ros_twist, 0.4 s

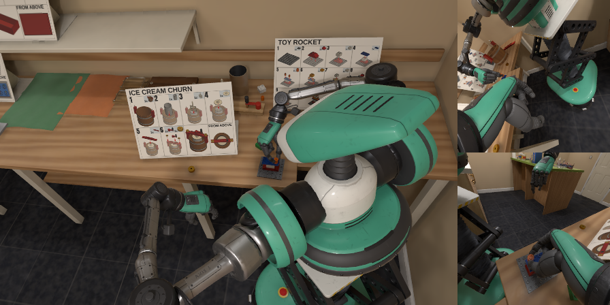R 371 -27 77, -50 2 -87, -1 100 3, 2, tips 12 35 124, 18 59 125, 6 45 62, -10 43 56, -22 42 51. L 275 316 122, 0 0 -100, 26 97 0, 29, tips 15 -16 124, 15 -77 125, 6 -43 74, -10 -40 66, -22 -39 59. Base. Camera -219 371 1076, 57 -21 -79, -49 -86 -12

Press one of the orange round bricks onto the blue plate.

right_twist: {linear: {x: -0.001, y: 0.000, z: 0.001}, angular: {x: -0.04, y: -0.02, z: 0.00}}
right_gripper: {position: 0.000}
right_thumb: {thumb_x: 0.003, thumb_y: 0.000, thumb_z: -0.002}
right_index: {index_x: 0.000, index_y: 0.000, index_z: 0.000}
right_middle: {middle_x: 0.000, middle_y: 0.000, middle_z: 0.000}
right_ring: {ring_x: 0.000, ring_y: 0.000, ring_z: 0.000}
right_little: {little_x: 0.000, little_y: 0.000, little_z: 0.000}
left_twist: {linear: {x: 0.000, y: 0.000, z: 0.000}, angular: {x: 0.00, y: 0.00, z: 0.00}}
left_gripper: {position: 0.030}
left_thumb: {thumb_x: 0.000, thumb_y: 0.000, thumb_z: 0.000}
left_index: {index_x: 0.000, index_y: 0.000, index_z: 0.000}
left_middle: {middle_x: 0.000, middle_y: 0.000, middle_z: 0.000}
left_ring: {ring_x: 0.000, ring_y: 0.000, ring_z: 0.000}
left_little: {little_x: 0.000, little_y: 0.000, little_z: 0.000}
cmd_vel: {linear: {x: 0.000, y: 0.000}, angular: {z: 0.000}}
